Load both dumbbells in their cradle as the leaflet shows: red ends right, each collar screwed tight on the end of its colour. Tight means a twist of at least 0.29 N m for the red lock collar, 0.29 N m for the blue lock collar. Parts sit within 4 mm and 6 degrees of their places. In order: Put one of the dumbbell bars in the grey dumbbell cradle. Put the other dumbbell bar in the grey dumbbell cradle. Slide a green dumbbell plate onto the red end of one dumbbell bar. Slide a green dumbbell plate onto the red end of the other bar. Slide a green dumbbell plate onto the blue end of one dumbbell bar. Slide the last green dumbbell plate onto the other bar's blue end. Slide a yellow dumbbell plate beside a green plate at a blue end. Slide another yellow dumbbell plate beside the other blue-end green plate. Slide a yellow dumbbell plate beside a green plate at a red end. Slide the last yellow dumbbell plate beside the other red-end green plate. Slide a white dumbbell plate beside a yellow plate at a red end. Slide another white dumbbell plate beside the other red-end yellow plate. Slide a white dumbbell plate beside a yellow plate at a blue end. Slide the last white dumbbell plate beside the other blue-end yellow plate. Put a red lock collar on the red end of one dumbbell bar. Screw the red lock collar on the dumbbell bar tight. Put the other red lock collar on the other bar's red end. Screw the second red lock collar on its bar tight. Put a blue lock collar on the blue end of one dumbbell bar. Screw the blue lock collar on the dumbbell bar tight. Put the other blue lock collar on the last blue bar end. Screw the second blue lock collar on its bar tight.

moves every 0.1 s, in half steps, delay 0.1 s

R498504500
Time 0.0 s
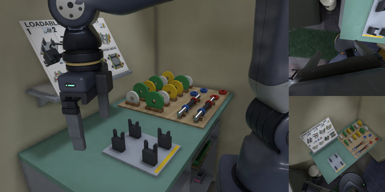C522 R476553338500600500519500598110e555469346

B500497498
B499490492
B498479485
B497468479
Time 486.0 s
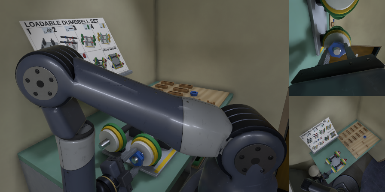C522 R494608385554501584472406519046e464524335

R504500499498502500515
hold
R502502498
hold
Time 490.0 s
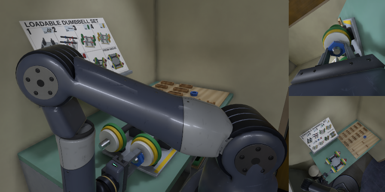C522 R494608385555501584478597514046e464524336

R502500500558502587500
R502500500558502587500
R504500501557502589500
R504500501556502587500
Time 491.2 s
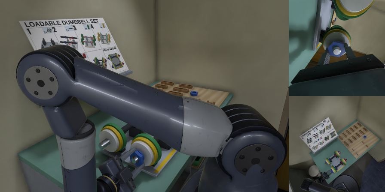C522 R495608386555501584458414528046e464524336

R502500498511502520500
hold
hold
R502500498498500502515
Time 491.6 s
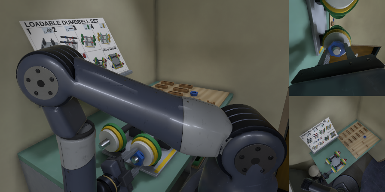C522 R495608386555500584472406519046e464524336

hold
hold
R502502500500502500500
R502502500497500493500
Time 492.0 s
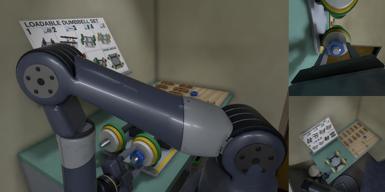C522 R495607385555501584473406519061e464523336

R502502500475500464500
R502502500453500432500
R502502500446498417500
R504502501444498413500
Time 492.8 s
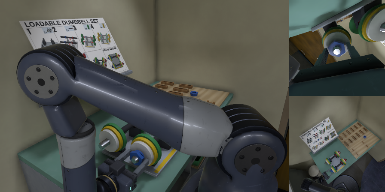C522 R495607385555501583417497555061e464523336

R502502500442498413500
R502502500442500413500
R502500500442500415500
R502502500442498413500
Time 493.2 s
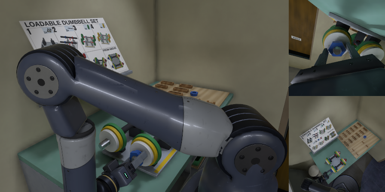C522 R495607385555501583439569540061e464524336

R504502501442498413500
R502500500444498413500
R502500500442500413500
R502502498445500419500
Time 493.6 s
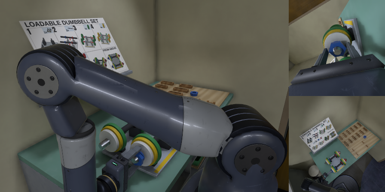C522 R495607386555500584498600501061e464524336

R502502498467500451500
R502502500489498482500
R502502500
R502502500500500502460
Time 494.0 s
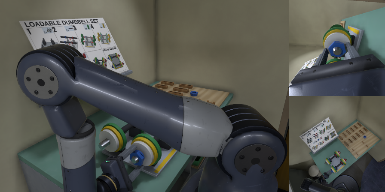C522 R495607386555501584528594481061e464524336

R502502500500500502460
R502502500500500500460
R504500499500500500460
R502498500500500500490
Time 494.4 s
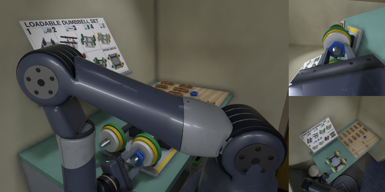C522 R495608386555501584528594480047e464524336

R502498500500500500490
R502498500500500500490
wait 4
R504498501525502536500
R504498501550502574500
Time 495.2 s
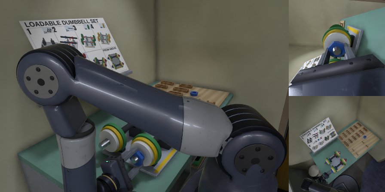C522 R495608386555501584525595482046e464523336

R504498501558502587500
R504498501558502587500
R504498501558502587500
R504498501558502587500
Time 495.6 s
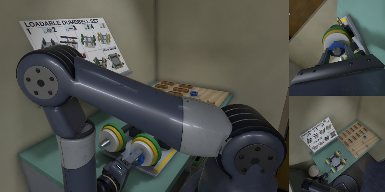C522 R495608386555501584462589524046e464524336

R502498500556502587500
R502498500558502587500
R502498500558502587500
R504498501558502587500
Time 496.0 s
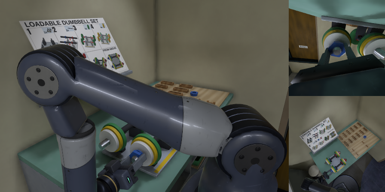C522 R495608386555501584421532552046e464524336

R504498501558502587500
R504498499558502587500
R504498499558502587500
R504498499558502587500
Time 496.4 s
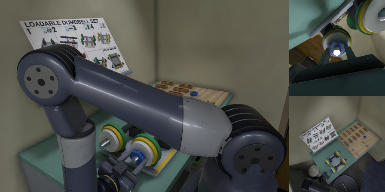C522 R495608386555501584425455549046e464524336

R504498499558502587500
R504498501552504583500
R504500501533504551500
hold
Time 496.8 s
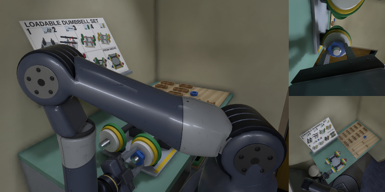C522 R495608386555501584469407521046e464524336

hold
hold
R502500498500500502515
hold
hold
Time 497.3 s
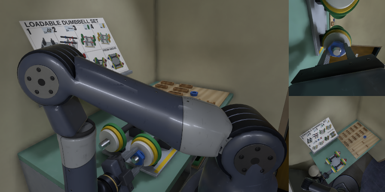C522 R495608386555501584472406519049e464523336

R502502500500502500500
R502502500489500480500
R502502500464500446500
R502502500447500421500
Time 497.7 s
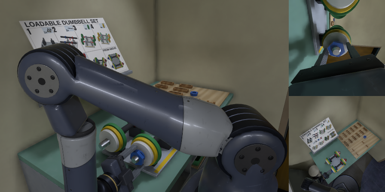C522 R495607386555501584467408523061e464524336

R504500501444498415500
R504500501442498413500
R502502498442498413500
R500502500442500413500
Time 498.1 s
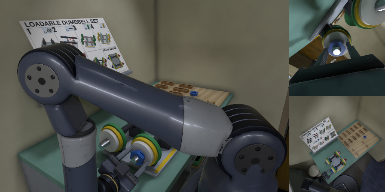C522 R495607386555501583424459551061e464523337

R502502500442500413500
R502502500444498415500
R502502498442498413500
R502500498442498413500
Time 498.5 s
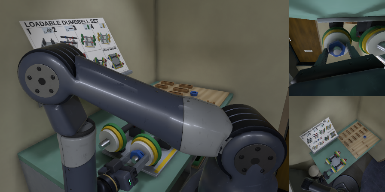C522 R495607386556501583420526553061e464523337

R502500500442498413500
R502502500442498413500
R502502500442500413500
R502502500442500413500
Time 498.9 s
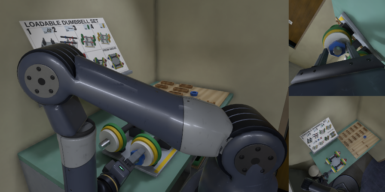C522 R495607386555501584465591522061e464523336

R502502500442498415500
R502502498455498433500
R502500498479500466500
hold
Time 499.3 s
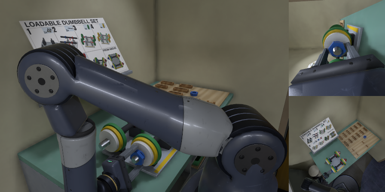C522 R495607386555501584520597485061e464523336

hold
R504502501500500500460
R504502501500500500460
R502502500500500500460
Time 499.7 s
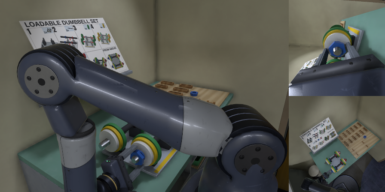C522 R495607386555501583528594481057e464523336

R502502500500500502460
R502500500500500502460
R502500500500500500490
R502500500500500500490
R502500500500500500490
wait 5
R502500500525500536500
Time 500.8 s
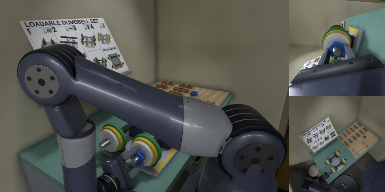C522 R495608386555501583528594480046e464524336

R502500500548500574500
R502500500558500587500
R502498500558500587500
R502498500558502587500
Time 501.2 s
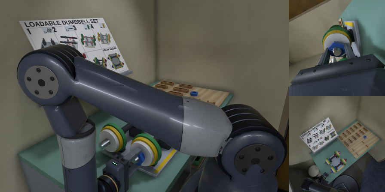C522 R495608386555501584485599509046e464524336

R502498500556502587500
R502498500558502587500
R502498500558500587500
R502498500558500587500
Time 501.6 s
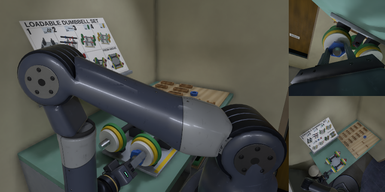C522 R495608386555501583432558544046e464524337

R502498500558502587500
R502498500560502588500
R504498501558502587500
R504498501558502587500
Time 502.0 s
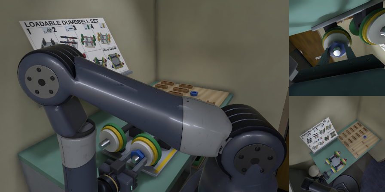C522 R495608386555501584417493555046e464524337

R504498499558502587500
R504498499558504587500
R504498499553504581500
R504498499533502551500
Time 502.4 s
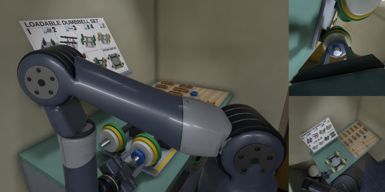C522 R495608387554501584452419532046e464524337

R504498499511502520500
hold
hold
R502502500500500500500
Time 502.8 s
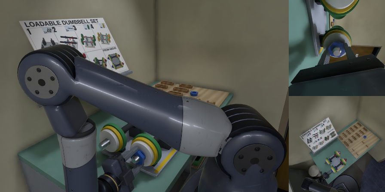C522 R495608387554501584472406519046e464524337

hold
hold
hold
R502502500500500500515
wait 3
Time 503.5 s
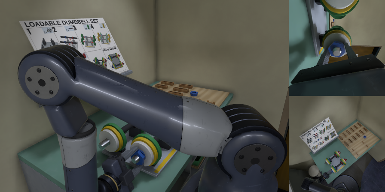C522 R495608387554501584472406519055e464524337

R502500498498500498500
R502500498480502471500
R502500498457500437500
R502500500446500417500
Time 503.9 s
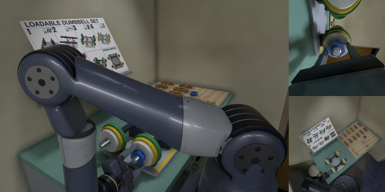C522 R495608386555501584464410524061e464524337

R502500500442500413500
R504502501442500413500
R504502499442498415500
R502502498442498415500
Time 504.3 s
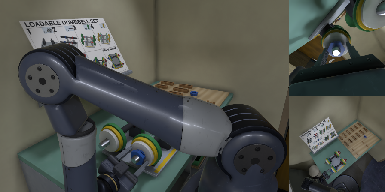C522 R495607386555501583422465552061e464523337

R502502500444498415500
R502502500444498413500
R502500500442498413500
R502500500442500413500
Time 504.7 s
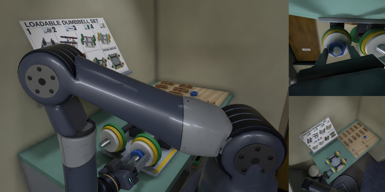C522 R495608386555501584424541550061e464524337

R502502500442500413500
R502502500442498413500
R504502501442498413500
R504502501442498413500
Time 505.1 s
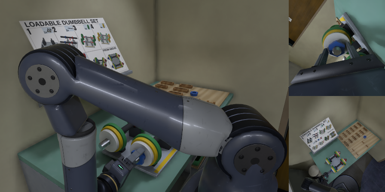C522 R495608386555501583470593519061e464524337

R502502500444500415500
R502500500462500442500
R502502500483500477500
hold
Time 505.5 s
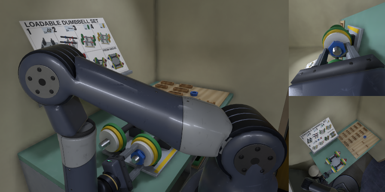C522 R495607386555501583526595482061e464524337

R502502498500500500460
R502500498500500500460
R502500500500500500460
R502502500500500502460
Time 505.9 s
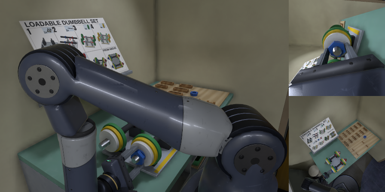C522 R495607386555501583528594480049e464524337

R502500500502500500490
R502500500502500500490
R502500500500500500490
hold
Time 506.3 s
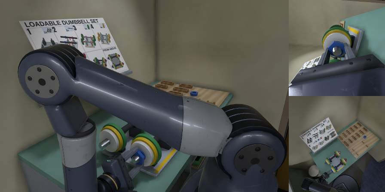C522 R495608386555501583528594480046e464524337

hold
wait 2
R502500500525500536500
R502500502550500574500
R502500502558500587500
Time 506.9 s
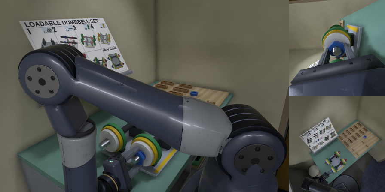C522 R495608386555501583510599492046e464524337

R502500502558500587500
R502500502558502587500
R502500502558502587500
R502500502557502589500
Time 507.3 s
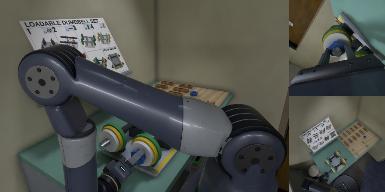C522 R495608386555501583449579533046e464524337

R502500500558500587500
R502500500558500587500
R502500500558500587500
R502500500556502587500
